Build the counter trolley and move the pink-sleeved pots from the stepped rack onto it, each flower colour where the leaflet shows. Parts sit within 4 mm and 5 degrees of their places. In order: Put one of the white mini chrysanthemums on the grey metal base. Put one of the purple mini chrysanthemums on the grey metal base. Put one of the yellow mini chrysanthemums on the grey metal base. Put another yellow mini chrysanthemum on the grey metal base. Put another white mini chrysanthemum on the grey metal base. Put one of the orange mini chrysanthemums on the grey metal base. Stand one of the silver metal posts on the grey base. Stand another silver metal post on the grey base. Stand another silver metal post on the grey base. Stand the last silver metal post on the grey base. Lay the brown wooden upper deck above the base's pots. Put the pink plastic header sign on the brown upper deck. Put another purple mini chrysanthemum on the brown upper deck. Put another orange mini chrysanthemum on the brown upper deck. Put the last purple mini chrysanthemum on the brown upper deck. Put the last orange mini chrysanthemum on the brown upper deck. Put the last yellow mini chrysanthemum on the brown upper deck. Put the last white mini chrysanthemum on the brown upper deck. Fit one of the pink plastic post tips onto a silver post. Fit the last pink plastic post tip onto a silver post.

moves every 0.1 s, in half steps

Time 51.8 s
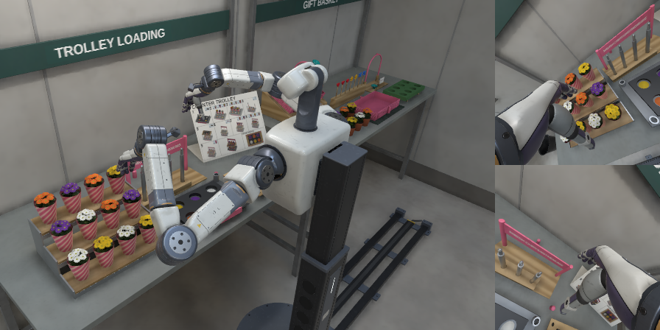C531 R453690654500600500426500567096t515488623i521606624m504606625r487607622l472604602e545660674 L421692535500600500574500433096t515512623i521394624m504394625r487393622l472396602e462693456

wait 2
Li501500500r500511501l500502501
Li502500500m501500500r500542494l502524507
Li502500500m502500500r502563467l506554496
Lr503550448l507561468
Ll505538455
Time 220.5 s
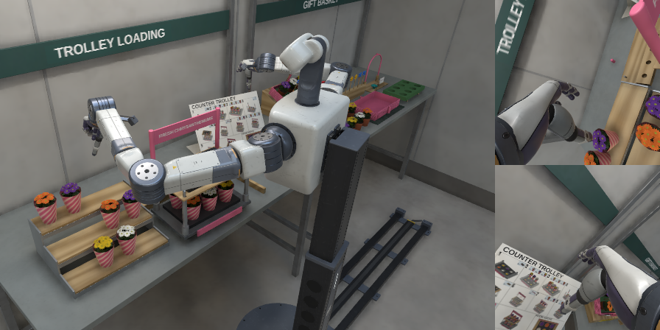C531 R506675728480591538457458580096t515488623i521606624m504606625r487607622l472604602e610650686 L375683564466594496522503402081t515501625i524405625m506405625r490460566l478461559e441659480

L423552449495516510500
L427560451495516510500
L433568454495514510500
L442576460496512508500
L456578469496510506500e499520514
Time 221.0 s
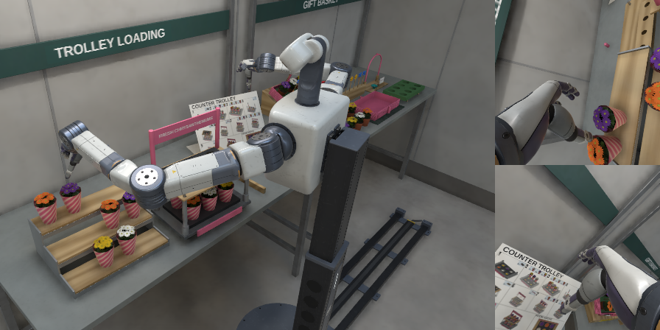C531 R506675728480591538457458580096t515488623i521606624m504606625r487607622l472604602e610650686 L357701552460592497509501400081t515501625i524405625m506405625r490460566l478461559e442665482

L475570482498506506500
L489550491
L498526498
L500508500
hold
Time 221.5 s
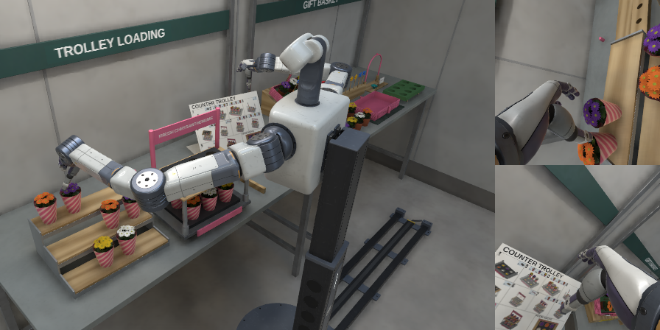C531 R506675728480591538457458580096t515488623i521606624m504606625r487607622l472604602e610650686 L355710550458591497507500400081t515501625i524405625m506405625r490460566l478461559e442668483

hold
L500516500
L502534500
L502548500
L500550500
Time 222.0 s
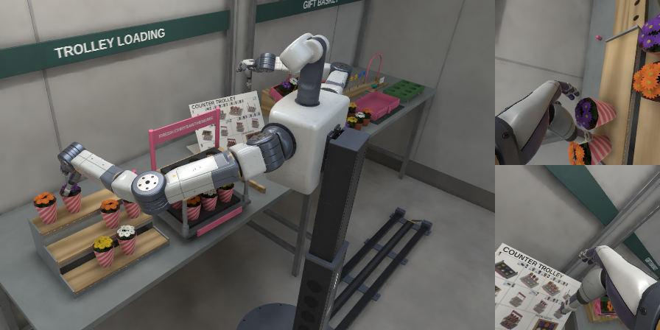C531 R506675728480591538457458580096t515488623i521606624m504606625r487607622l472604602e610650686 L355717551458591497507500400081t515501625i524405625m506405625r490460566l478461559e442671484

L500544500
L500536500
L500518500
hold
L500500500
hold
Lt500495500i500507500m500506500
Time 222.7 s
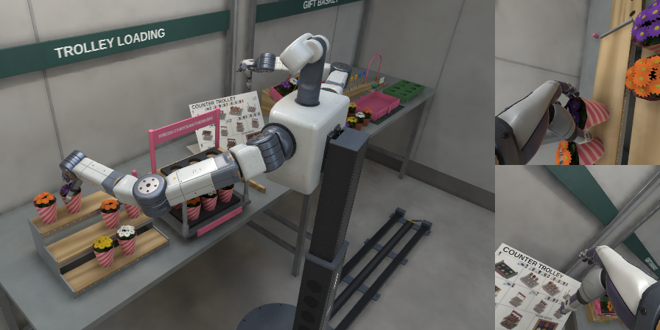C531 R506675728480591538457458580096t515488623i521606624m504606625r487607622l472604602e610650686 L355723551458591497507500400081t515501625i524405625m506405625r490460566l478461559e443674485

Lt500489500i500512500m500511500
Li500506500
Lt500497500i500505500m500505500
Li500502500m500501500
Lt500493500i499505500m500504499r500500498l501500499
Lt500487500i499506500m500506499r500500497l501500497
Lt500486500m500507499
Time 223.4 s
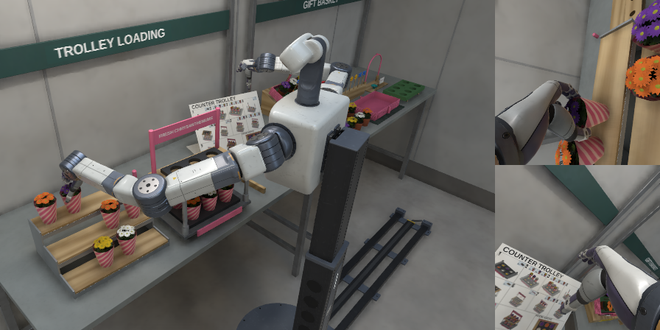C531 R506675728480591538457458580096t515488623i521606624m504606625r487607622l472604602e610650686 L355723551458591497507500400063t515493625i524416625m506414625r490460564l479461558e443674485

Lt500485499i500507500m500508499r500500497l501500497
Li500508500r500500497
Ll501499498
Lr500500497l500500498
hold
L500496500r500499497l500500498
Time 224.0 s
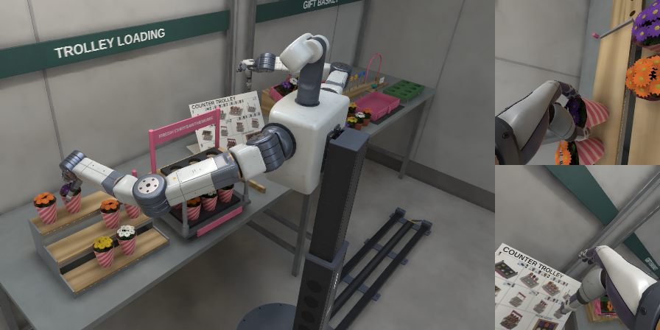C531 R506675728480591538457458580096t515488623i521606624m504606625r487607622l472604602e610650686 L355723551458591497507500400062t515493625i524417625m506415625r490460560l479460554e443674485

L500474498
L504450498
L522430501500502500500r500499498l500499499
L542420503500504500500e504462460
L560416504500506500500
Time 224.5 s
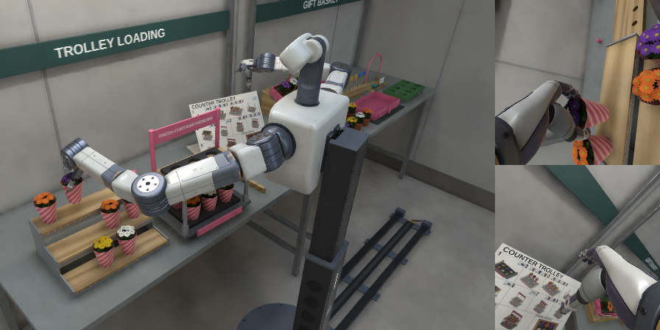C531 R506675728480591538457458580096t515488623i521606624m504606625r487607622l472604602e610650686 L358712551458590498506500400062t515493625i524417625m506415625r490459557l479460552e443668479

L568418506500506498500t501486499r499498499l500499499
L574418509500506498500
L575420513500506500500
L577422515500506500500
L579424519500506498500
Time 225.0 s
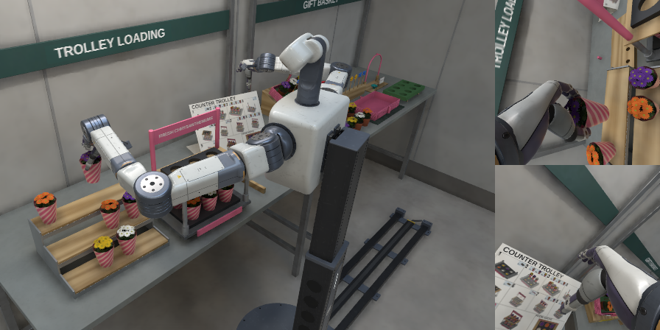C531 R506675728480591538457458580096t515488623i521606624m504606625r487607622l472604602e610650686 L379689554457590500500500400062t515493624i524417625m506415625r490457556l478458551e447661468

L579428521500506498500
L581430525500508498500
L580432527500508498500
L582436531500508500500
L584438537500508500500e491478511
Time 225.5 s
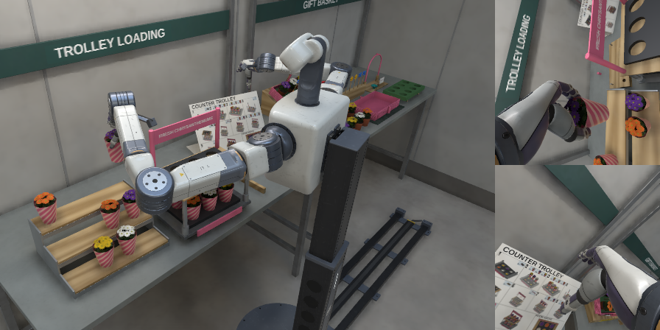C531 R506675728480591538457458580096t515488623i521606624m504606625r487607622l472604602e610650686 L398672559458591503494500400062t515493624i524417625m506415625r490457556l478458551e448656466

L583444543500508498500e487476519
L583450547500508498500
L585458551500508500500
L587468557500508500500
L586484561500508500500
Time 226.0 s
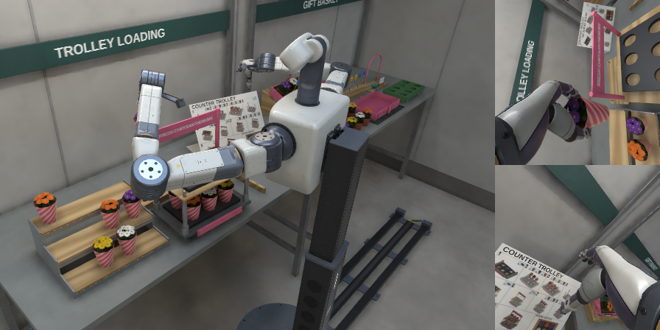C531 R506675728480591538457458580096t515488623i521606624m504606625r487607622l472604602e610650686 L423658573458590506487500401062t515493624i524417625m506415625r490457556l478458551e443651475

L582508565500508498500
L574532565500508498500
L561560556500508498500
L545582545500506500500
L530598530500504500500e499536512
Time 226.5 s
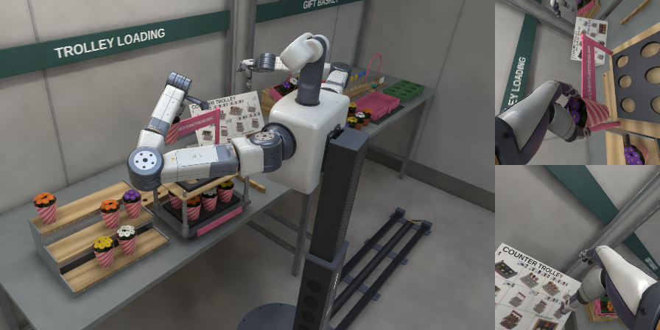C531 R506675728480591538457458580096t515488623i521606624m504606625r487607622l472604602e610650686 L440666588459591508480500402062t515493624i524417625m506415625r490457556l478458551e439655487

L519604517
L510604507
L504598502
L502578500
L502556500
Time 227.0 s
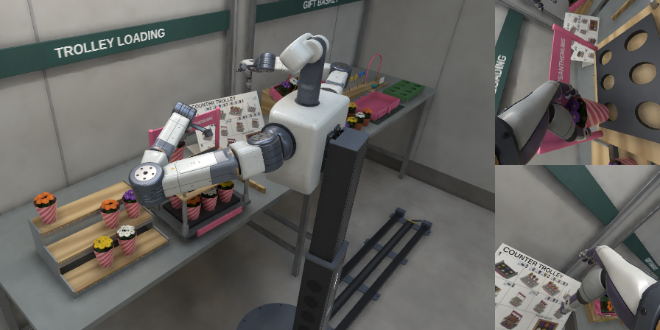C531 R506675728480591538457458580096t515488623i521606624m504606625r487607622l472604602e610650686 L444695591459591509479500402062t515493624i524417625m506415625r490457556l478458551e441666485

L500528500
hold
hold
hold
L500502500
L502506502
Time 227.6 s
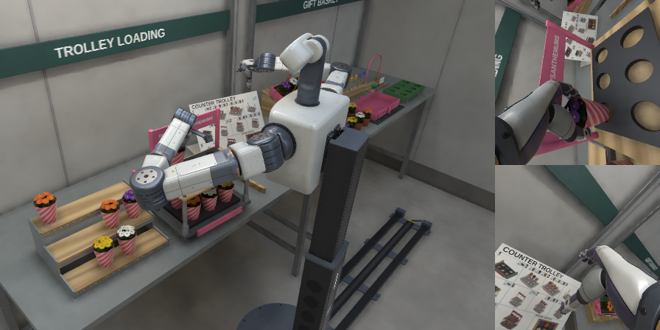C531 R506675728480591538457458580096t515488623i521606624m504606625r487607622l472604602e610650686 L444698591459591509479500402062t515493624i524417625m506415625r490457556l478458551e441668485

L502510502
L502510502
L500512500
L500512500
L500512498
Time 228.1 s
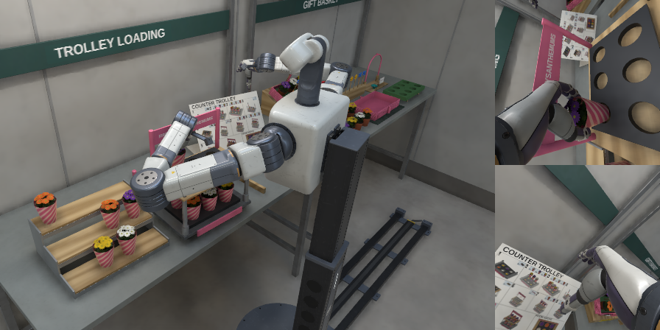C531 R506675728480591538457458580096t515488623i521606624m504606625r487607622l472604602e610650686 L444702591459591509479500402062t515493624i524417625m506415625r490457556l478458551e442669485

L500510500
L500510500
L500510500
L500510500
L502508500
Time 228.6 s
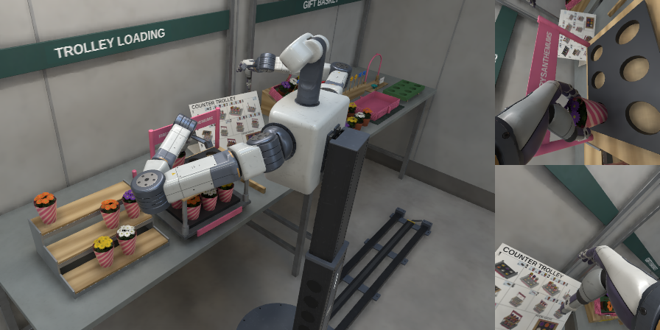C531 R506675728480591538457458580096t515488623i521606624m504606625r487607622l472604602e610650686 L444704591459591509479500402062t515493624i524417625m506415625r490457556l478458551e442670484

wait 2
L500502500
Lt501489500i499505500m500506500
Lt500496500i500502500m500502500
Lt500501500i500499500m500499500
Lt500503500i500497500m500497500
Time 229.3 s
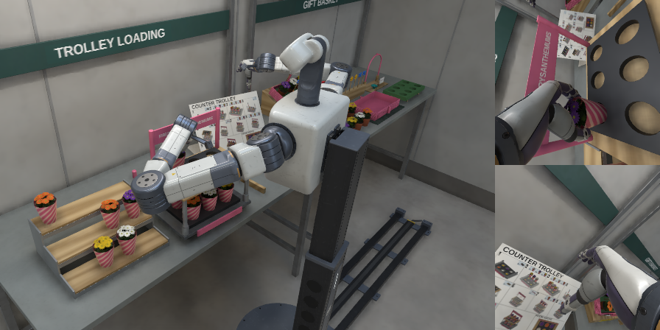C531 R506675728480591538457458580096t515488623i521606624m504606625r487607622l472604602e610650686 L444705591459591509479500402064t514494624i524416626m506414625r490457556l478458551e442671484

Lt500505500i500495500m500495500
Lt501509500i500489500m500491500r500502504l500501504
Lt501505500i500491500m500493500r500501504l500501503
Li500495500r500502507l501502506
Lt500499500r500500504l500501503
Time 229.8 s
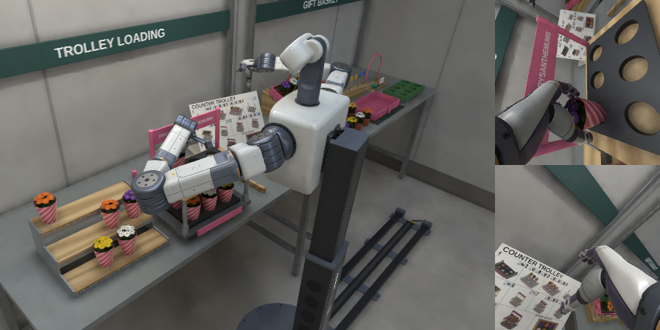C531 R506675728480591538457458580096t515488623i521606624m504606625r487607622l472604602e610650686 L444705591459591509479500402082t515502624i524405626m506405625r490459560l478460555e442671484

Lr500500503l500500503
Lr500500502l500500502
Lr500500502
Lr500500502
L500494500l501500501
L500470500r500501501
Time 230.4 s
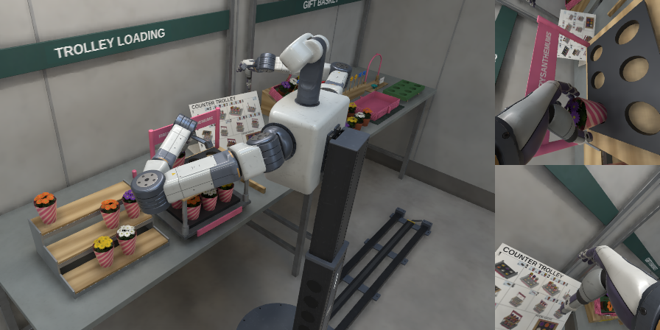C531 R506675728480591538457458580096t515488623i521606624m504606625r487607622l472604602e610650686 L444704591459591509479500402081t515501624i524405626m506405625r490459565l478460559e442671484

L500442500
L500414500
L500396500e485446515
L498394500
L494406496
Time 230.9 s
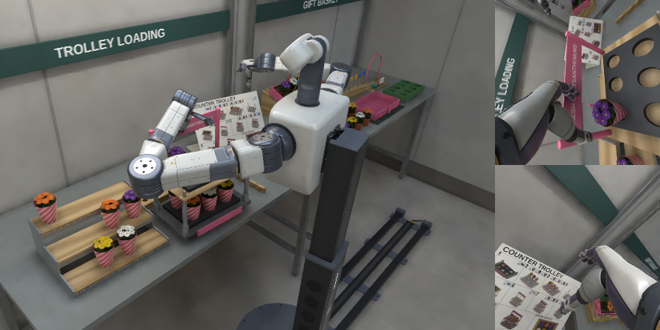C531 R506675728480591538457458580096t515488623i521606624m504606625r487607622l472604602e610650686 L444680591459591509479500402081t515501624i524405626m506405625r490460566l479460559e439660487

L473426484500492500500
L446442473500486500500
L420462459500480500500
L407478450500476500500
L401492446500472500500
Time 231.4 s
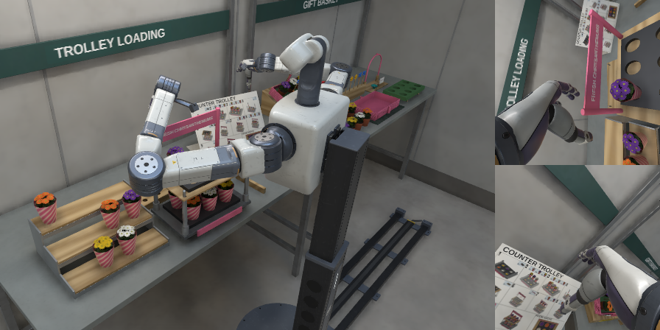C531 R506675728480591538457458580096t515488623i521606624m504606625r487607622l472604602e610650686 L428668583458591503493500400081t515501624i524405626m506405625r490460566l479460559e440654482

L401500448500472500500
L399506450500472500500
L399510448500474502500e512496475
L401516448500474502500e509496481
L401518448500474502500e507502486
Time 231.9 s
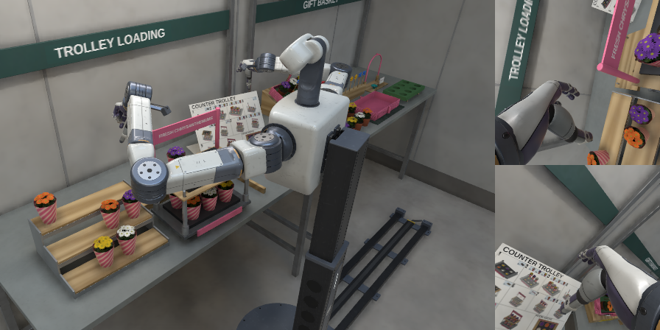C531 R506675728480591538457458580096t515488623i521606624m504606625r487607622l472604602e610650686 L399671567459591492520500402081t515501624i524405626m506405625r490460566l479460559e443654474

L401522448500474500500e504508492
L403524450500474500500e502504496
L403530450500474502500
L403532452500474502500
L405536452498474502500
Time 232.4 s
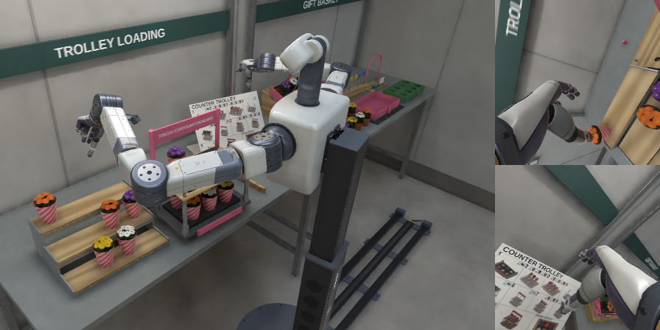C531 R506675728480591538457458580096t515488623i521606624m504606625r487607622l472604602e610650686 L375677555462591483541500409081t515501624i524405626m506405625r490460566l479460559e444656474

L407540452500474502500
L409546452500476500500
L409552454500476500500
L413558456500476502500
L418566459500478502500
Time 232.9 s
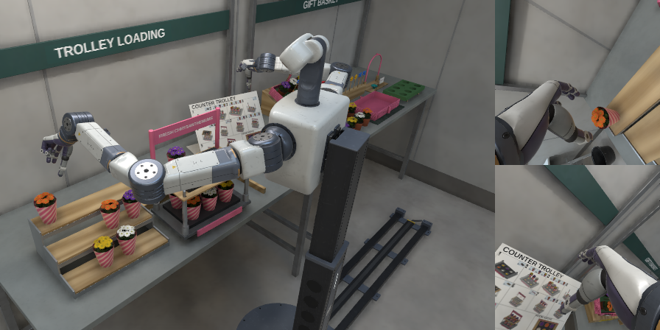C531 R506675728480591538457458580096t515488623i521606624m504606625r487607622l472604602e610650686 L349692540468591474562500422081t515501624i524405626m506405625r490460566l479460559e441660481

L430574466500482502500
L443580474500486502500
L467572486500492502500e494518526
L484556495
L496530500
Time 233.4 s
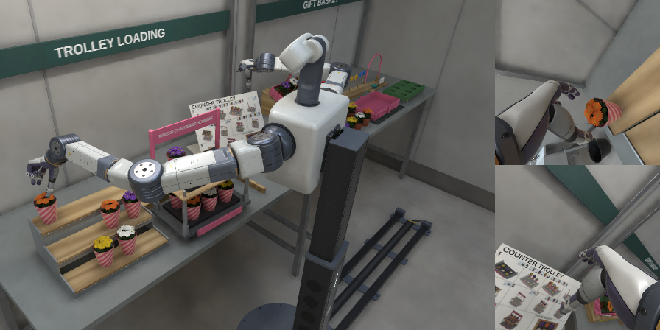C531 R506675728480591538457458580096t515488623i521606624m504606625r487607622l472604602e610650686 L338708535470591471569500428081t515501624i524405626m506405625r490460566l479460559e439665489

hold
hold
hold
L500518502
L500536502
